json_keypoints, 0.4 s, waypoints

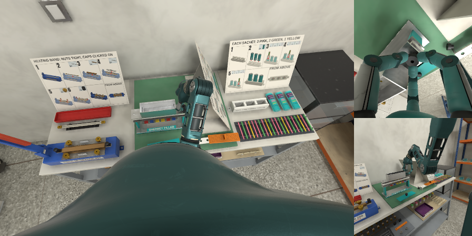R 502 -89 163, 3 10 -99, -97 -25 -6, 18, tips 0 -19 150, 15 9 150, -14 8 150. Base. Head -7 62. Camera 93 -8 824, 47 -6 -88, -12 -99 0
{"arm": {"points": [497.5, -101.8, 282.0, 519.9, -84.6, 163.8, 483.2, -94.1, 161.6], "thumb": [0.0, -18.6, 150.3], "index": [14.7, 8.5, 150.1], "middle": [-14.1, 8.1, 150.3]}, "base": [0.0, 0.0, 0.000], "head": [-0.121, 1.082]}

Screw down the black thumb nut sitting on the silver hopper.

{"arm": {"points": [503.9, -102.3, 282.4, 520.0, -76.3, 164.3, 486.1, -102.5, 161.8], "thumb": [0.0, -21.3, 150.5], "index": [16.5, 10.0, 150.6], "middle": [-15.7, 9.5, 150.8]}}
